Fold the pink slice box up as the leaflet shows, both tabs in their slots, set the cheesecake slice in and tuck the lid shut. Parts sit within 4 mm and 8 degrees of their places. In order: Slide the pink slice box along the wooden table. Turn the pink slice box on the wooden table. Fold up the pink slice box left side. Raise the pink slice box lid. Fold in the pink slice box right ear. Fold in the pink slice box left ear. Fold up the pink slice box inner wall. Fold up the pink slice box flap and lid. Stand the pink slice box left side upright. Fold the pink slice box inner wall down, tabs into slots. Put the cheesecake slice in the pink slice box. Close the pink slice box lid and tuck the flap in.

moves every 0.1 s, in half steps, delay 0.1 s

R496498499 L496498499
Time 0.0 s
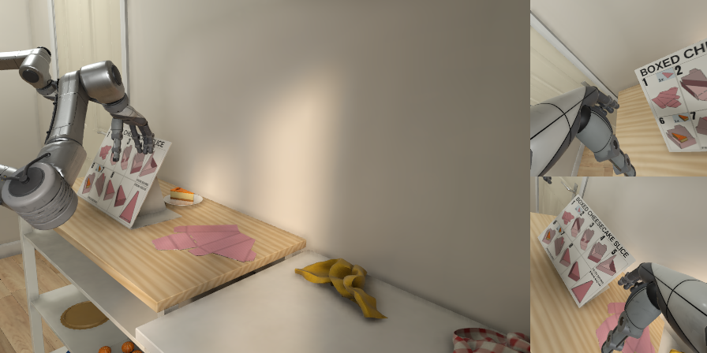C515 R409564530500600500535500594103t509490633i525612635m507613635r489613631e396566436 L319566629500600500464500407104t509510633i525388635m506387635r489387631e222518609

R496492499 L496494499
R496480499e500480500 L496480499e504484499
R499462498e500464500 L496462499e504468499
R497446497e501452502 L497446497e504456499
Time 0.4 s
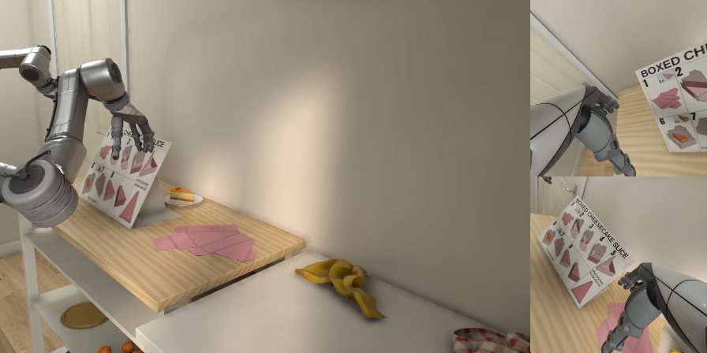C515 R409561531500600500535500594103t509490633i525612635m507613635r489613631e396562436 L319562629500600500464500407104t509510633i525388635m506387635r489387631e222515609

R497444497e503450505 L497446497e504456499
R496450499e501450502 L498450499e506456500
R498454499e500452500 L498454499e504456499
R496454499e500454500 L496456499e504458499
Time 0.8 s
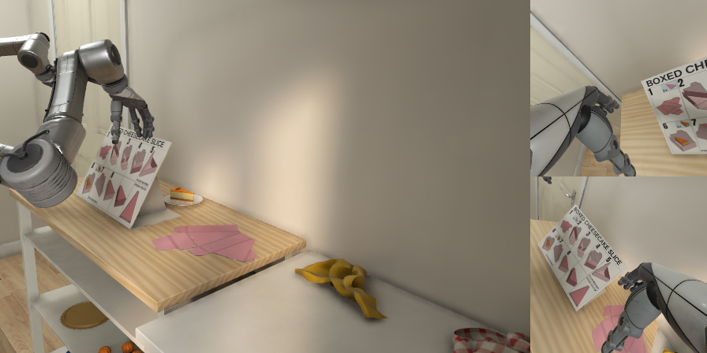C515 R409551531500600500535500594103t509490633i525612635m507613635r489613631e396552436 L319552629500600500464500407104t509510633i525388635m506387635r489387631e223505609

R497456497e500456500 L497456497e504460501
R497468497e499464498 L497468497e503466503
R496484499 L497484497
hold
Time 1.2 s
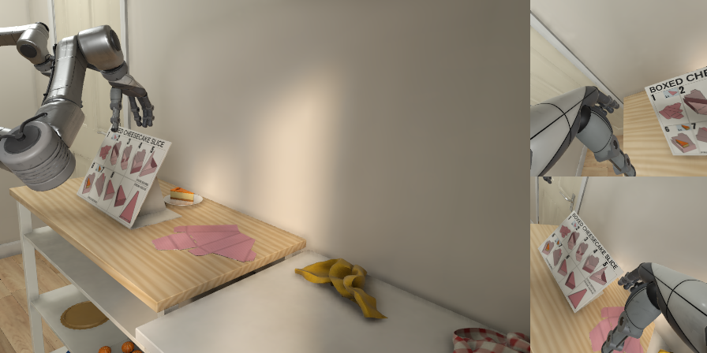C515 R409544530500600500535500594103t509490633i525612635m507613635r489613631e396545436 L319546629500600500464500407104t509510633i525388635m506387635r489387631e222498609

hold
hold
hold
hold
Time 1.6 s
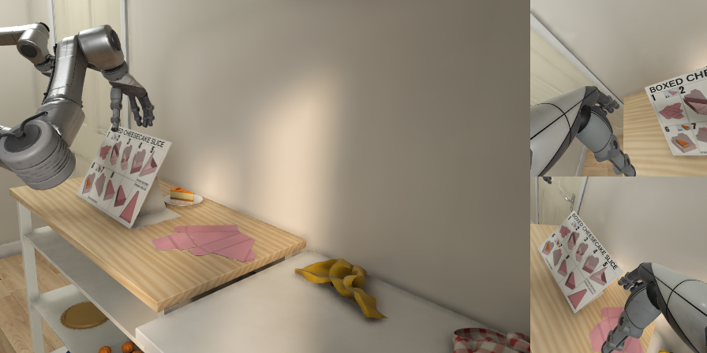C515 R409544531500600500535500594103t509490633i525612635m507613635r489613631e396546436 L319546629500600500464500407104t509510633i525388635m506387635r489387631e222498609

R497496497 B499497500
B498493499
B496487498
B494482497
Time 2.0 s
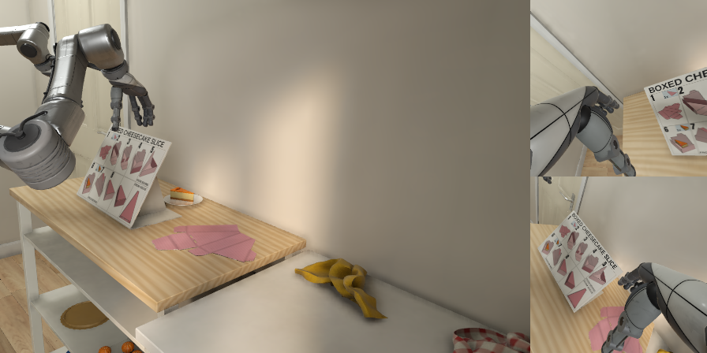C515 R411544529500600499535501594103t509490633i525612635m507613635r489613631e398546433 L321546628500600500464500407104t509510633i525388635m506387635r489387631e225498608

L501498496 B492477497
B490472496
B489467496
B488463495
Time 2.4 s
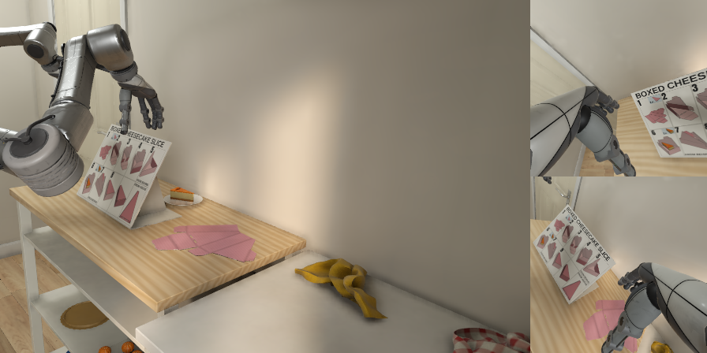C515 R420544519500600500536500593103t509490633i525612635m507613635r489613631e407546424 L332546619500600500463500407104t509510633i525388635m506387635r489387631e236498600

B486459494
B484455494
B483450494
B482447493
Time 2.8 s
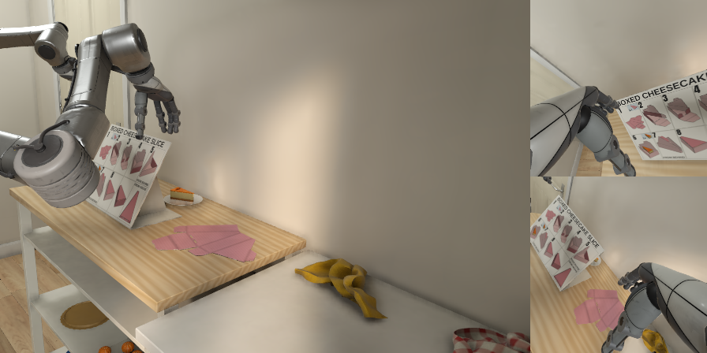C515 R438544502500600500538500593103t509490633i525612635m507613635r489613631e420546410 L352546603500600500461500408104t509510633i525388635m506387635r489387631e252498588

B481444492
B480441491
B480438491
B479436491
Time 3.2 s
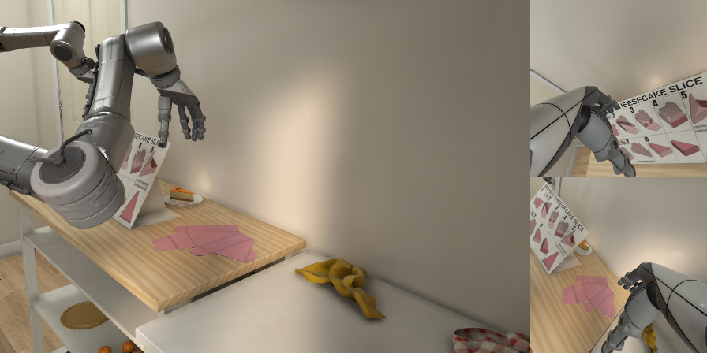C515 R456544484500600500540500592103t509490633i525612635m507613635r489613631e438546389 L372546587500600500459500409104t509510633i525388635m506387635r489387631e274498572

B478435491
B477434491
B477432491
B477432491
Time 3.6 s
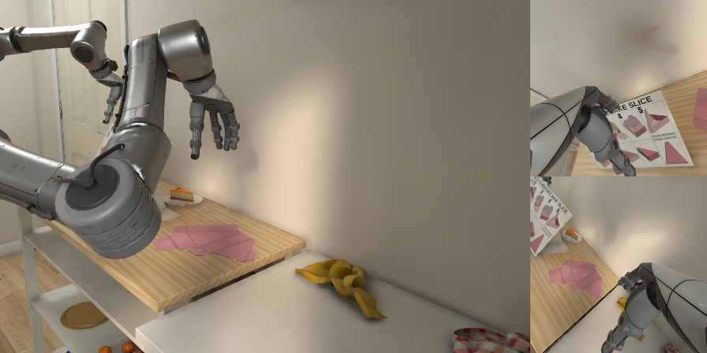C515 R481544457500600500543500591103t509490633i525612635m507613635r489613631e458546366 L400546563500600500456500410104t509510633i525388635m506387635r489387631e299498553

B476431490
B476432490
B477432491
B478434491
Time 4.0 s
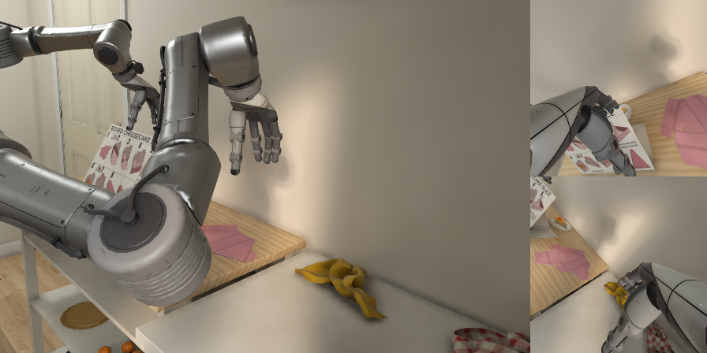C515 R501544434500600500545500589103t509490633i525612635m507613635r489613631e478546342 L422546542500600500454500411104t509510633i525388635m506387635r489387631e324498533

B478436491
B479437491
B480439492
B480442492
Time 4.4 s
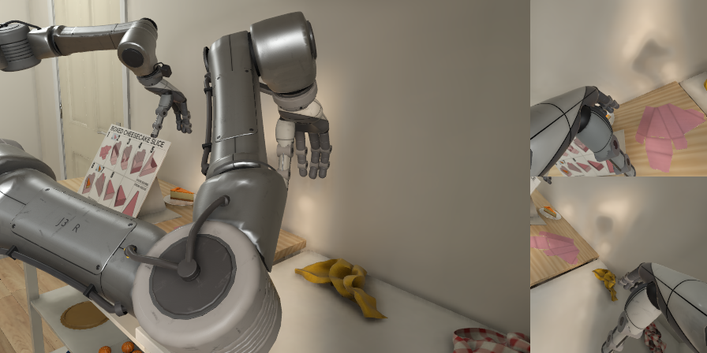C515 R523544408500600500547500588103t509490633i525612635m507613635r489613631e495545319 L447546518500600500452500412104t509510633i525388635m506387635r489387631e346498514

B481445492
B482447493
B484451494
B485456494
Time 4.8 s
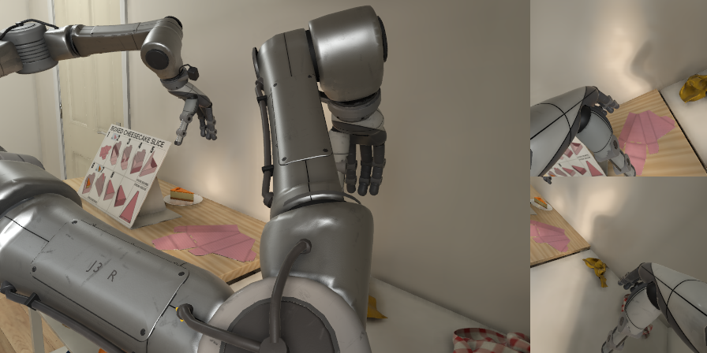C515 R537544390500600500549500587103t509490633i525612635m507613635r489613631e510545299 L463546502500600500450500413104t509510633i525388635m506387635r489387631e364498497

B486460494
B488464495
B490468496
B491473496
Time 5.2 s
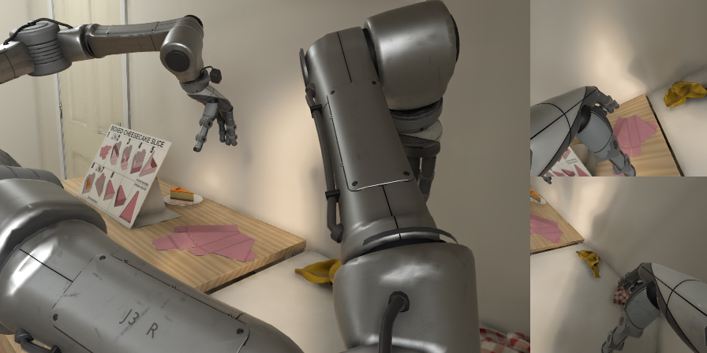C515 R548544376500600500550500587103t509490633i525612635m507613635r489613631e520545285 L476546489500600500449500414104t509510633i525388635m506387635r489387631e377498485

B492478497
B494483498
B496488498
B498494499
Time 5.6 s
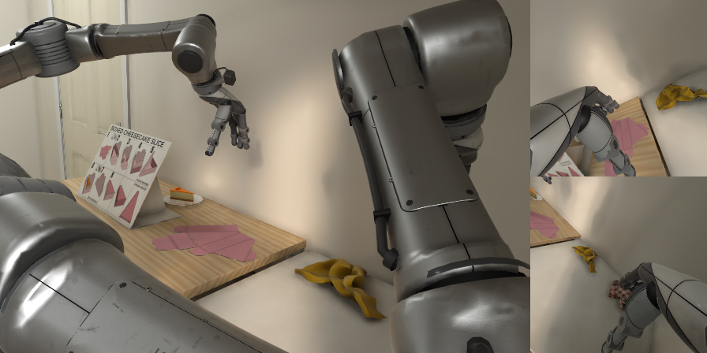C515 R553544369500600500551500586103t509490633i525612635m507613635r489613631e524545278 L482546482500600500448500414104t509510633i525388635m506387635r489387631e383498479

hold
hold
hold
hold
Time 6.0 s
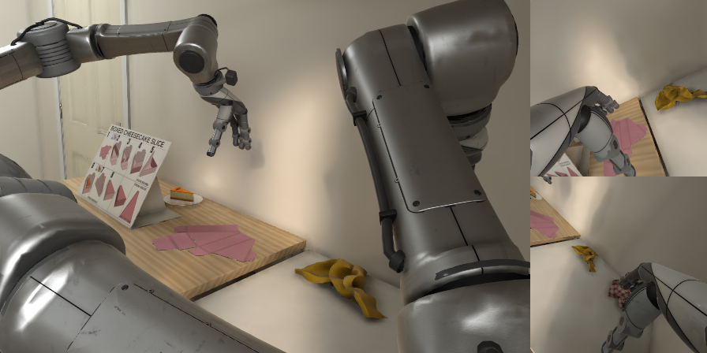C515 R553544369500600499551501586103t509490633i525612635m507613635r489613631e524545278 L482546482500600500448500414104t509510633i525388635m506387635r489387631e383498479

hold
hold
hold
hold
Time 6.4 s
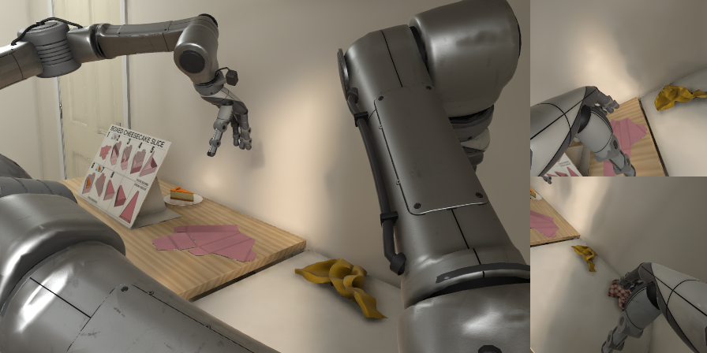C515 R554544369500600500551500586103t509490633i525612635m507613635r489613631e524546277 L482546481500600500448500414104t509510633i525388635m506387635r489387631e384498479

E502500
E515503
E540508
E573515
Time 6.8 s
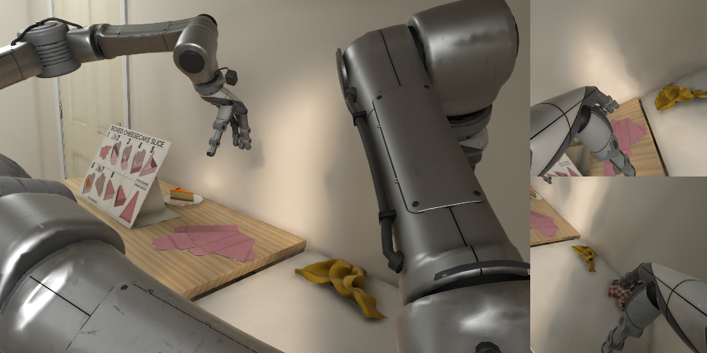C515 R553544369500600500551500586103t509490633i525612635m507613635r489613631e524546278 L482546482500600500448500414104t509510633i525388635m506387635r489387631e384498479

E606521
E634526
L496498499 E652529
E659531
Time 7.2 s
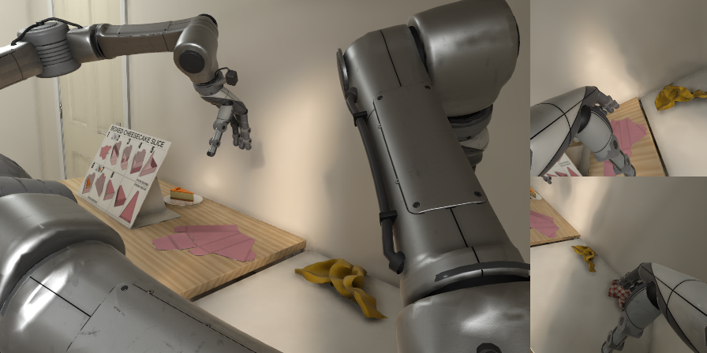C515 R553544369500600500551500586103t509490633i525612635m507613635r489613631e524546278 L482546482500600500448500414104t509510633i525388635m506387635r489387631e384498479

E655530
E639527
E614522
E581516
